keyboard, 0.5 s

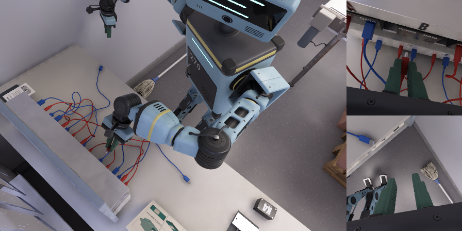R -231 853 978, -8 100 -4, -45 0 89, 27. L -119 812 310, -30 87 -39, -80 0 61, 12. Base. Camera 1008, 13 86 50, 99 -15 0

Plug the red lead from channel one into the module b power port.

L> a9 f16 s11 e2 x12
